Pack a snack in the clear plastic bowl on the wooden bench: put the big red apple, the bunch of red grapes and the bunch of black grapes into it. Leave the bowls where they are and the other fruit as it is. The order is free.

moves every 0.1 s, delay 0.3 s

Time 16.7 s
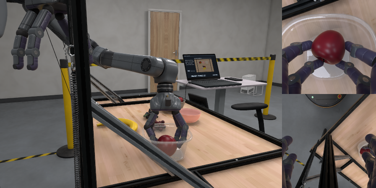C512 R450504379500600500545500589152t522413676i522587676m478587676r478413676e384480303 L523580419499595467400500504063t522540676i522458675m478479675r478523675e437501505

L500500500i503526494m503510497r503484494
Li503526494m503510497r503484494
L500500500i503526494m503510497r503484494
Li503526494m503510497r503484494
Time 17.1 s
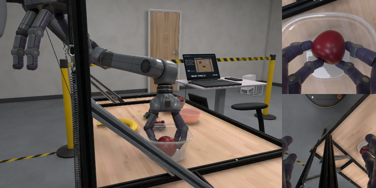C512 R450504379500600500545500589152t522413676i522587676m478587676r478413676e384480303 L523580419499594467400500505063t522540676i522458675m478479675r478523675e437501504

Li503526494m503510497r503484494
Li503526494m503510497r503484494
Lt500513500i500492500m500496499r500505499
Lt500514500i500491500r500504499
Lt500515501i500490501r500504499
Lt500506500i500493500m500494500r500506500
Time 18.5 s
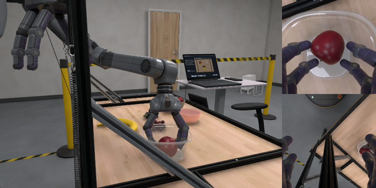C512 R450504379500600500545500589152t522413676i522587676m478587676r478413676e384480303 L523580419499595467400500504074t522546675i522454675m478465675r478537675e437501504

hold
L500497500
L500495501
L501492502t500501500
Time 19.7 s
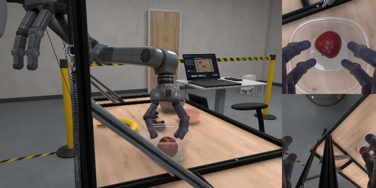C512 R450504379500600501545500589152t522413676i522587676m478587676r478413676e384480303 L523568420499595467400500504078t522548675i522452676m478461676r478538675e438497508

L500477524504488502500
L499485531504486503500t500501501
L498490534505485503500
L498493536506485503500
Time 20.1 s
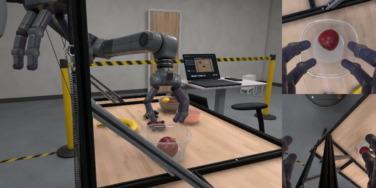C512 R450504379500600501545500589152t522413676i522587676m478587676r478413676e384480303 L523556426501596471400499491078t522548675i522452676m478461676r478538675e438494514

L499494536506484503500
L500497535506483503500
L499500535506483503500
L498502535506484503500
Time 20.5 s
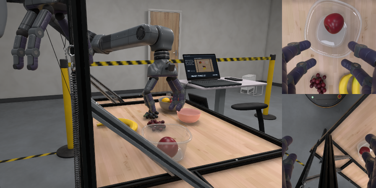C512 R450504379500600501545500589152t522413676i522587676m478587676r478413676e384480303 L523551442503598479405496468079t522549676i522452676m478461676r478538675e434489522

L498503535505484503500
L498505535505484503500e494491512
L498507534506485503500
L498510533506486503500
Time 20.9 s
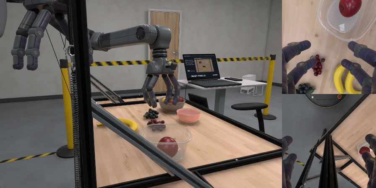C512 R450504379500600501545500589152t522413676i522587676m478587676r478413676e384480303 L522551457503599488417496445079t522549676i522452676m478461676r478538675e430486528

L498513531505487502500
L499515526504490501500
L499516521503492501500
L500514514502495501500
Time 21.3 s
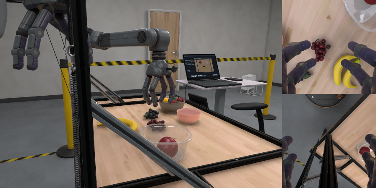C512 R450504379500600501545500589152t522413676i522587676m478587676r478413676e384480303 L521555473501600496432498427079t522549676i522452676m478461676r478538675e427484531

L500511508
L500506504
hold
hold
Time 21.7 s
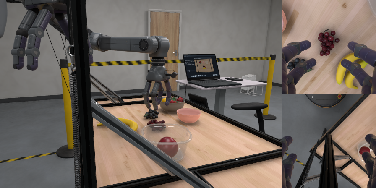C512 R450504379500600500545500589152t522413676i522587676m478587676r478413676e384480303 L521562481499600500440499420079t522549676i522452676m478461676r478538675e426484532

hold
L500504500500499500500t500498500i500501500m500491500r500509501
L500510500500497500500
L500516501500496500500m500493500
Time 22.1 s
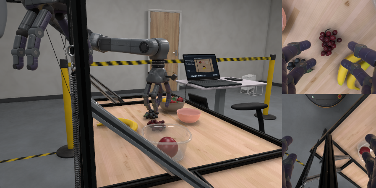C512 R450504379500600500545500589152t522413676i522587676m478587676r478413676e384480303 L521563482499600500439499420079t522549676i522452676m478461676r478538675e426484532

L501519501500496500500i500501500
L501522501500496499500
L501523501501496499500
L500522500501497500500
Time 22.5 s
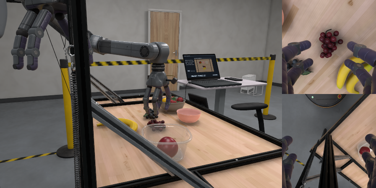C512 R450504379500600500545500589152t522413676i522587676m478587676r478413676e384480303 L521569482499600500444499417076t522547676i522452676m478454676r478547676e425487530

L501518498
L500515499
L499513500
L500509501
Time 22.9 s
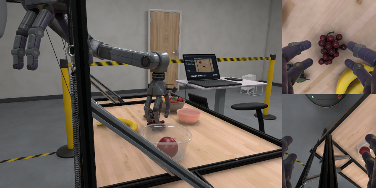C512 R450504379500600500545500589152t522413676i522587676m478587676r478413676e384480303 L522578482499600500447500415076t522547676i522453676m478454676r478547676e425491526

L500505501
L500503500
hold
hold
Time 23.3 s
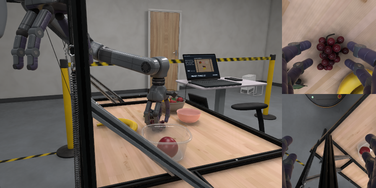C512 R450504379500600500545500589152t522413676i522587676m478587676r478413676e384480303 L522583483499600501447500415076t522547676i522453676m478454676r478547676e425493525

hold
L499499500t500495500i500505500m500505500r500495500
L498498500
Lt500495500i500505500m500505500r500495500
Lt500494500i500505500m500505500r500495500
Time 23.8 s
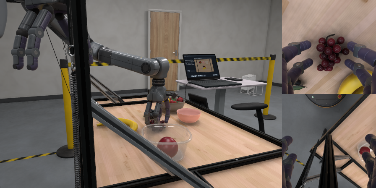C512 R450504379500600500545500589152t522413676i522587676m478587676r478413676e384480303 L522583483499600501447500415074t522546676i522453676m478454676r478546676e425493525

Li500505500m500505500r500495500
Lt500494500i500505500m500505500r500494500
Lt500494500i500505500m500505500r500494500
Lt500494500i500505500m500505500r500494500
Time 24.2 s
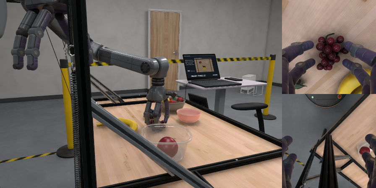C512 R450504379500600500545500589152t522413676i522587676m478587676r478413676e384480303 L521583483499600501447500415060t522539676i522460676m478460676r478540676e425493526

Lt500494500i500506500m500505500r500494500
Lt500494500i500506500m500505500r500494500
Lt500499499i500501499m500505500r500499499
Lm500505500
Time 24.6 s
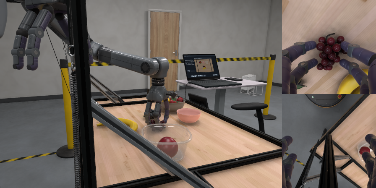C512 R450504379500600500545500589152t522413676i522587676m478587676r478413676e384480303 L521583483499600501447500415049t522532676i522464676m478466676r478534676e425493525

Li500501499m500505500
Li500501500m500505500
Lm500505500
Li500502500m500501500r500498500
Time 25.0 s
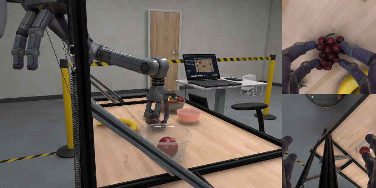C512 R450504379500600500545500589152t522413676i522587676m478587676r478413676e384480303 L521583483499600501447500415049t522532676i522464676m478472676r478533676e425493525

Lt500495499i500507499m500505498r500493499
Lt500492498i500512497m500509496r500488497
Lt500491498i500513497m500512496r500487497
Lm500511497
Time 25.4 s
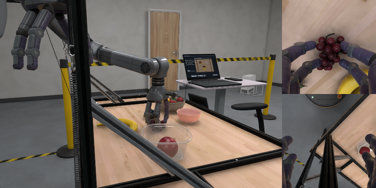C512 R450504379500600500545500589152t522413676i522587676m478587676r478413676e384480303 L521583483499600501447500415049t522532676i522464676m478474676r478533676e425493525

hold
hold
L500498500
L501495500
L501492500
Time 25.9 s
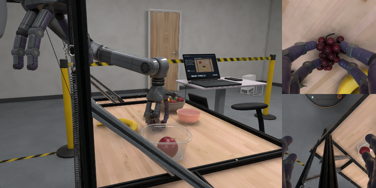C512 R450504379500600500545500589152t522413676i522587676m478587676r478413676e384480303 L521583483499600501447500415046t523531676i522466676m478475675r478532676e425493525

L500489500
L499484500
L500479500500499500500e500490508
L500474499500496499500
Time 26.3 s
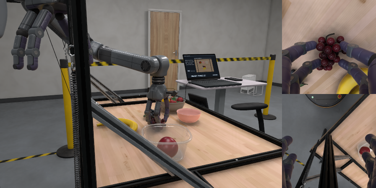C512 R450504379500600500545500589152t522413676i522587676m478587676r478413676e384480303 L521580483499600501447500415046t523531676i522466676m478475675r478532676e425492526

L500470497499493498500
L500470492499491497500
L500471488500490497500
L500474483500489497500
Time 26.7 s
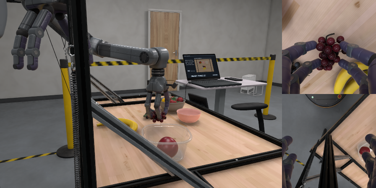C512 R450504379500600500545500589152t522413676i522587676m478587676r478413676e384480303 L522569482502600500452501412046t523531676i522466676m478475675r478532676e424488530

L501477479500488497500
L502480476499488496500
L501482474499487496500
L501486472500487496500
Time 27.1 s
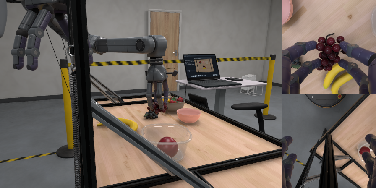C512 R450504379500600500545500589152t522413676i522587676m478587676r478413676e384480303 L522557475507600500468503405046t523531676i522466676m478475675r478532676e424489529

L501489470500487496500
L501492469499487496500e507510485
L502494469499487495500
L502497469499487495500
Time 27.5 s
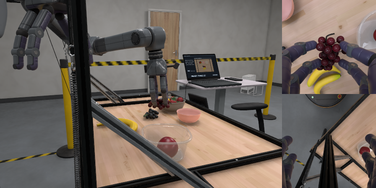C512 R450504379500600500545500589152t522413676i522587676m478587676r478413676e384480303 L523551463513599502488503401046t523531676i522466676m478475675r478532676e426494524

L502499469499487496500
L502502469500488496500
L501506469500489496500
L501510470499489496500
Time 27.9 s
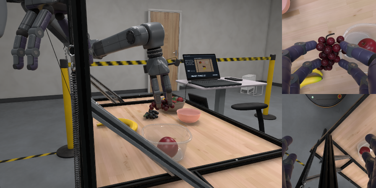C512 R450504379500600500545500589152t522413676i522587676m478587676r478413676e384480303 L524549449519598504508502400046t523531676i522466676m478475675r478532676e429499515

L501513472499490496500
L500515477500492497500e502508483
L500516482500494497500
L500514488
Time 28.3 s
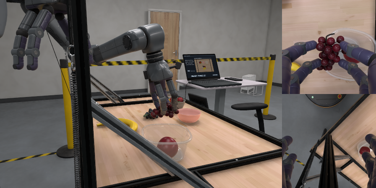C512 R450504379500600500545500589152t522413676i522587676m478587676r478413676e384480303 L525553436523597507525501403046t523531676i522466676m478475675r478532676e431505504

L500510494499499499500e495508490
L500505498
L499502499500500500500
hold
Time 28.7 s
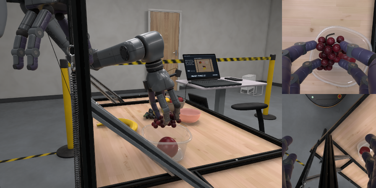C512 R450504379500600500545500589152t522413676i522587676m478587676r478413676e384480303 L525559431525596508531500405046t523531676i522466676m478475675r478532676e431508498

hold
L500503500499501498500e494503500
L500506500497502497500e488506501
L498509499496503496500e484508502
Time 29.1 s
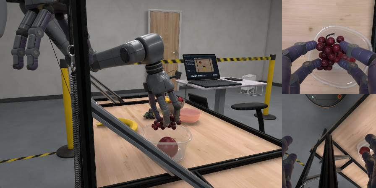C512 R450504379500600500545500589152t522413676i522587676m478587676r478413676e384480303 L525560430525596508531500405046t523531676i522466676m478475675r478532676e430509498

L498509498496503495500
L498510499496503496500e483507503
L499510499496503496500e482508500
L499509498497502497500e486507497
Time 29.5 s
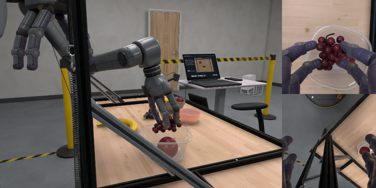C512 R450504379500600501545500589152t522413676i522587676m478587676r478413676e384480303 L525563430531595502527493404046t523531676i522466676m478475675r478532676e424512499

L500506498e492506494
L500504499
hold
L499501500
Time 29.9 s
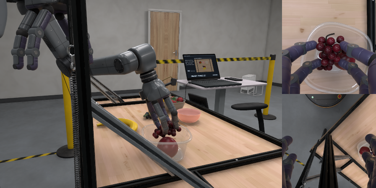C512 R450504379500600500545500589152t522413676i522587676m478587676r478413676e384480303 L525567429534594497524488404046t523531676i522466676m478475675r478532676e418515498

hold
hold
hold
L500500499t500496499i500506499m500505499r500494499
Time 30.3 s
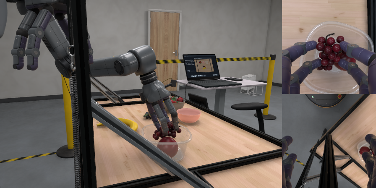C512 R450504379500600500545500589152t522413676i522587676m478587676r478413676e384480303 L525568429534594497524488404046t523531676i522466676m478475675r478532676e418515497

Lt500499500i500501500m500501500r500499500
Lt500502500i500499500m500499500r500501500
Lt500503500i500497500m500497500r500503500
Lt500504500i500496500m500496500r500504500
Lt500506500i500493500m500489500r500507500
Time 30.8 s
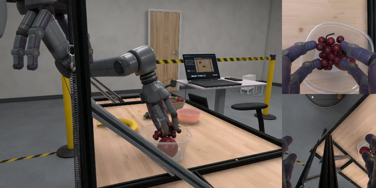C512 R450504379500600500545500589152t522413676i522587676m478587676r478413676e384480303 L525568428534594497524489404049t523532676i522464676m478474676r478533676e418515497

Li500496500m500489500r500505500
Lt500504500i500499500
Lm500493500r500502500
Lm500494500r500502500
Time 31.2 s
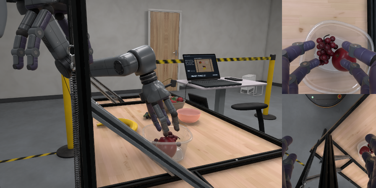C512 R450504379500600500545500589152t522413676i522587676m478587676r478413676e384480303 L525568428535594497524488404060t523538676i522459676m478466676r478538676e418515497

Li500501500
Lm500496500
hold
hold
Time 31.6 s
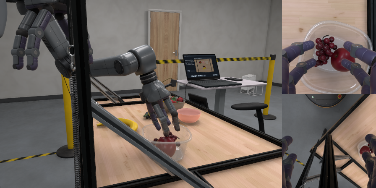C512 R450504379500600500545500589152t522413676i522587676m478587676r478413676e384480303 L525568428534594497524489404061t523540676i522460676m478460676r478539676e418515497

L500498501m500498501
L500495501
L500490500500501500500
L500485500m500501500
L500480504501504501500m500502499r500499500
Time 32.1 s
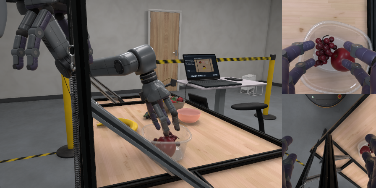C512 R450504379500600500545500589152t522413676i522587676m478587676r478413676e384480303 L525567429534594497524489404061t523540676i522460676m478458676r478540676e418515497

L501478511501508502500
L502481519501510503500m500502500
L502488524501511504500
L502491528501513504500e503486523
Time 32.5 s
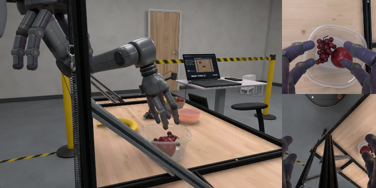C512 R450504378500600501545500589152t522413676i522587676m478587676r478413676e384480303 L525559431533594496517490402061t523540676i522460676m478460676r478540676e420513500

L502493529502514504500
L502495530502514504500
L502497531502514504500
L502499531502515504500
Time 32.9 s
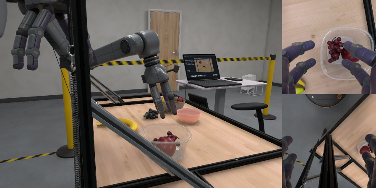C512 R450504379500600501545500589152t522413676i522587676m478587676r478413676e384480303 L525555442527596492499492400061t523540676i522460676m478460676r478539676e421508509

L502499530502516505500
L501500530502516505500
L501501530502516505500e504483518
L500502530502517505500
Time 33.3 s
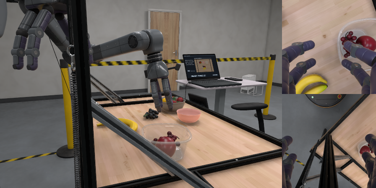C512 R450504379500600501545500589152t522413676i522587676m478587676r478413676e384480303 L526554456519598490476495403061t523540676i522460676m478460676r478539676e421502518

L500501530502517505500
L500501530502517505500
L500502529502517505500
L500503529502517505500
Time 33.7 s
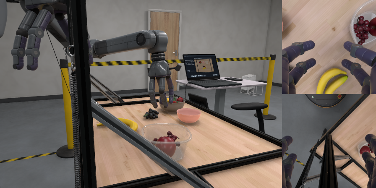C512 R450504379500600501545500589152t522413676i522587676m478587676r478413676e384480303 L526555469509599489452495412061t523540676i522460676m478460676r478539676e423495525

L500503530502517505500
L500503530502517504500
L499504529502517504500
L498505529503517505500
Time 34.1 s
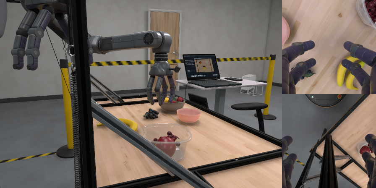C512 R450504379500600501545500589152t522413676i522587676m478587676r478413676e384480303 L525556482499600491431493428061t523540676i522460676m478460676r478539676e425489529

L497505529503516505500
L499504529502515504500
L499505528502515504500
L499506528502514504500
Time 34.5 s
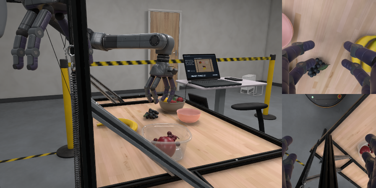C512 R450504379500600500545500589152t522413676i522587676m478587676r478413676e384480303 L524558495490599496415489448061t523540676i522460676m478460676r478539676e427483531

L498507528502513503500
L497509527502513503500
L495511527502512503500
L496510526501510503500
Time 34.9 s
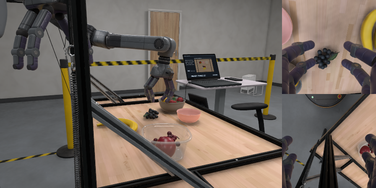C512 R450504379500600500545500589152t522413676i522587676m478587676r478413676e384480303 L524561508484599501407485467061t523540676i522460676m478460676r478539676e429480533

L497509523501508502500
L497508516501506501500
L497507510
L498504505501501500500
